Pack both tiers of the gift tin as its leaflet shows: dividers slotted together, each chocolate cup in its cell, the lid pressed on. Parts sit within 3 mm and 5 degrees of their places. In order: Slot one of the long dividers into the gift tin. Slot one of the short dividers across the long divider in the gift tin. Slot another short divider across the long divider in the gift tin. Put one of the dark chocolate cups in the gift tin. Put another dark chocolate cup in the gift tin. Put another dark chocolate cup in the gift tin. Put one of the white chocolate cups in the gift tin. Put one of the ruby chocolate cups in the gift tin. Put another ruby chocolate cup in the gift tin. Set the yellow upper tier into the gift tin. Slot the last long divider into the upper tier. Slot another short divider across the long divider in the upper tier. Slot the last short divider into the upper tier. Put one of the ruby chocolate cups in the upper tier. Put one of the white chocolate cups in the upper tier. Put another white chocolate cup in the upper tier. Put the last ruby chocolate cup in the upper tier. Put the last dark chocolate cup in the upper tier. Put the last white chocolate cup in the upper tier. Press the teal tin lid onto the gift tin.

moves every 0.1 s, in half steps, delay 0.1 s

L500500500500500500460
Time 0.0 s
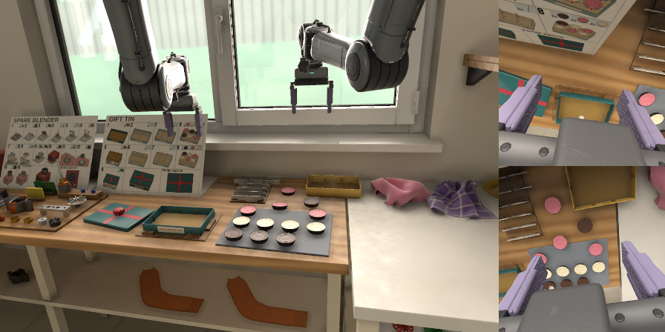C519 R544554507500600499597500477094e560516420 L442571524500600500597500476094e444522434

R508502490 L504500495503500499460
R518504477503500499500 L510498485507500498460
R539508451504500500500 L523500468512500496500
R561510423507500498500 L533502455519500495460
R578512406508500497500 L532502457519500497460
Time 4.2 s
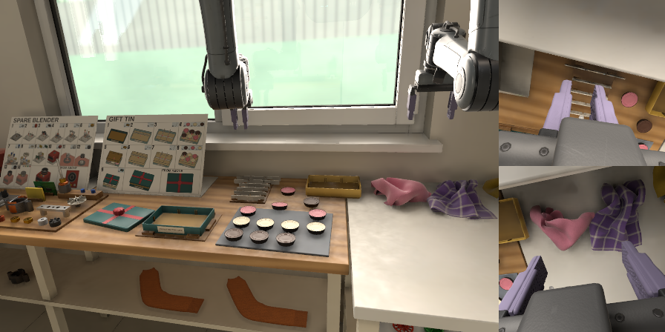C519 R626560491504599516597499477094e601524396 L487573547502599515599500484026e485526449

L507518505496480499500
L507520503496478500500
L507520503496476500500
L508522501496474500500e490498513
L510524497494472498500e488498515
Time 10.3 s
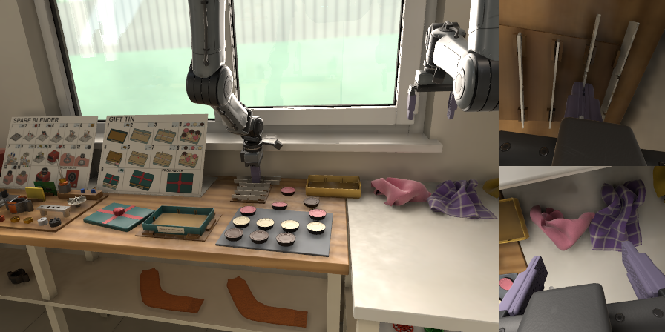C519 R626560491504599516597499477094e601524396 L499622540503599514522486596001e475524457

L490502460479500505500
L495498464480500503500
L496486477488500502500
L492470488
L471464471499496502500
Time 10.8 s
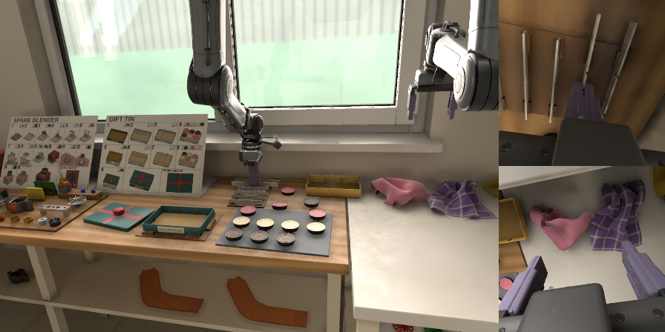C519 R626560491504599516597499477094e601524396 L497620532500600500523500597001e475524456

L449466445499492502500
L430478421498488499500
L422490409498488499500
L414496401500488500500e479490401
L410498402500488500500e481484406
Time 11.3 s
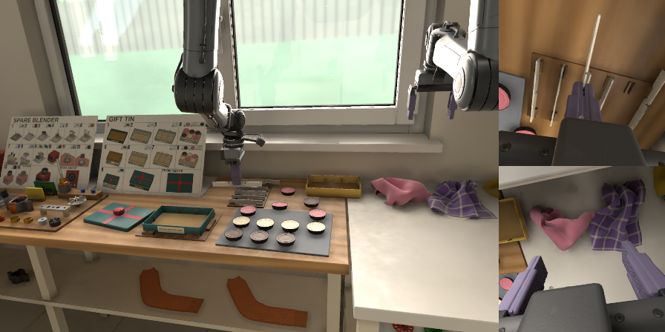C519 R626560491504599516597500477094e600524396 L483613516500600499515501599001e471525435

L412498403500488500500e491480415
L419498406500486500500e498478419
L415500406500486500500e499478431
L413500410500488500500
L417500416500490500500
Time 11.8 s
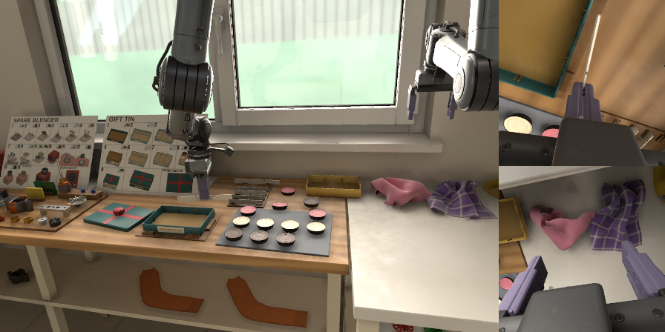C519 R626560491504599516597500477094e600524396 L456613487500600500502500600001e469520412

L429502424500490500500
L450508446499492502500
L473512470
L490508487498498499500
hold
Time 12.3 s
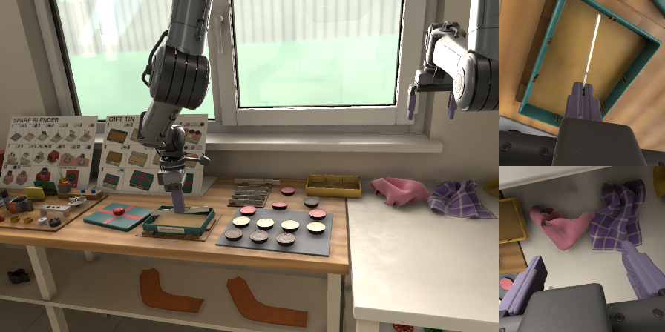C519 R626560491504599516597499477094e601524396 L442614472500600500495500600001e468515403

hold
hold
hold
L501502498501498503500
L499504497
L499508497
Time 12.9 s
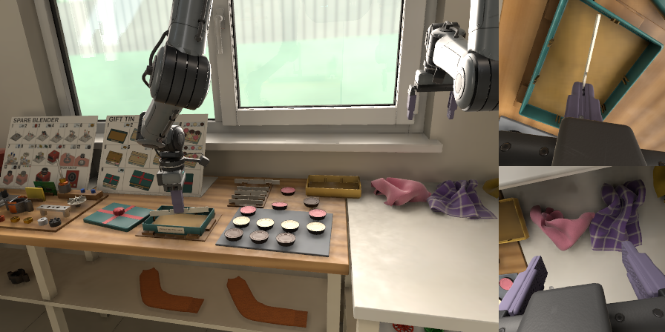C519 R626560491504599516597499477094e601524396 L442614472500600499494501600001e469515402

L498510499500502500500
L500506500500516500500
L500502500500530500500e467490498
L498502499500536500500
L499504497500536500500
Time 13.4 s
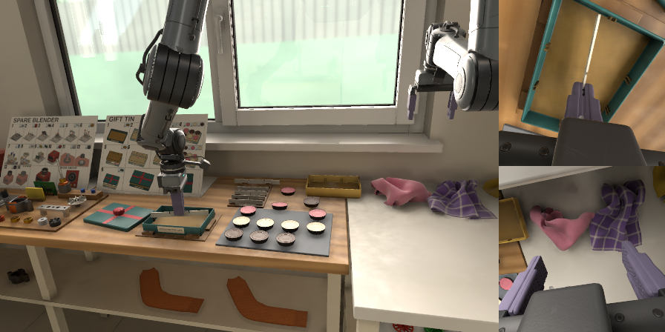C519 R626560491504599516597499477094e601524396 L442616472499600500502500600001e464514402

L502506501501524498500
L502508501
L501512503
L500512500500500500500
L500512500
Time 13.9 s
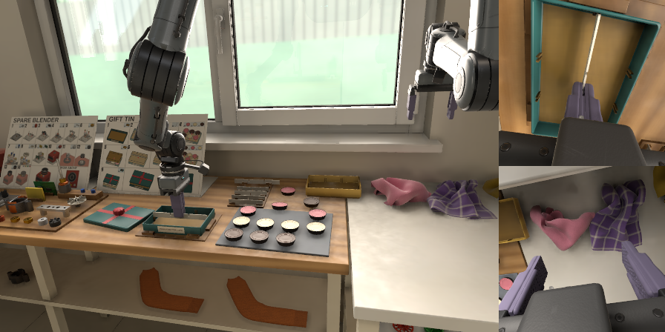C519 R626560491504599516597499477094e601524396 L442618471500600500523500597001e460513403

L500510500
L500510500
L500510500
L500508500
hold
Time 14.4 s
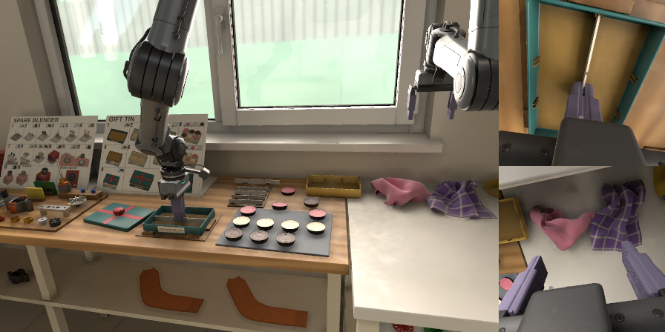C519 R626560491504599516597499477094e601524396 L442621471500600500523500597001e459514404

L500500500
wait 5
L498500499500500500514
L498500499500500500511
hold
hold
hold
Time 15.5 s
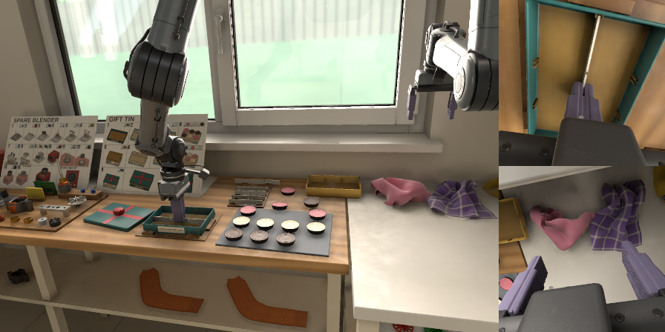C519 R626560491504599516597499477094e601524396 L442622471500600500523500597001e459514404

hold
L500498500
L500484500
L504470501500500500514
L516466508
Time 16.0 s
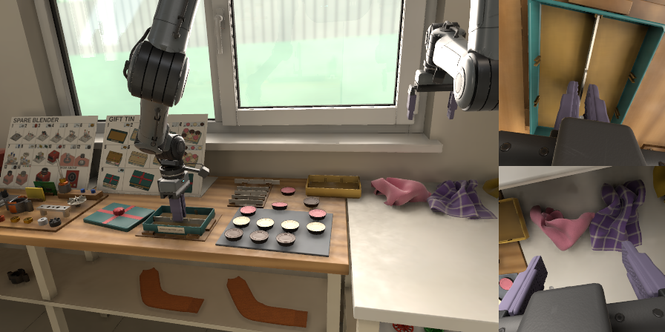C519 R626560491504599516597499477094e601524396 L442619471500600500523500597012e459514404

L538468519
L569480532
L597492543
L609498552
L610500554e510516530
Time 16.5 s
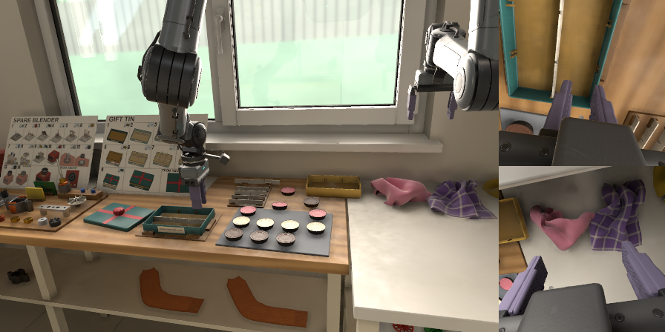C519 R626560491504599516597499477094e601524396 L459613479500600500523500597026e465515403

L609498552e505518536
L606494548e508518540
L600498546e508520546
L585506540500498500500e507518548
L558512527
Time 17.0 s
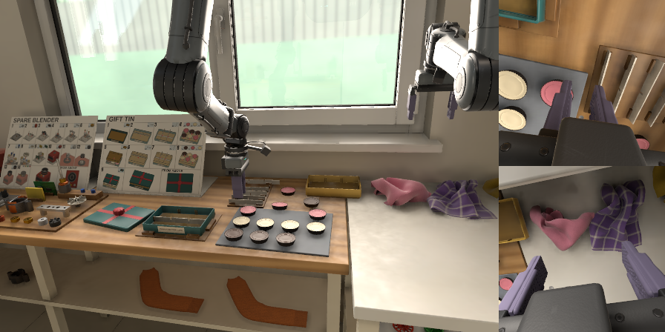C519 R626560491504599516597499477094e601524396 L488613493500600500523500597026e468520413

L531514514
L511508504
L502502501
hold
hold
L502514505
